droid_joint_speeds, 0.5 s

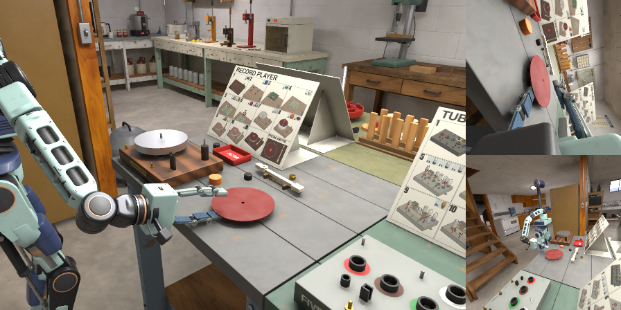R joints 90 90 19 44 67 64 141, 383 -653 41, 96 -7 -26, 26 -3 97, 50. Torso joints 439. Base. Camera -22 -1247 487, 56 72 -40, 79 -61 0

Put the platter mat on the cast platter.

[0.00, -0.05, 0.01, 0.06, 0.01, -0.03, 0.00, 0.95, 0.000, 0.000, 0.000, 0.000]
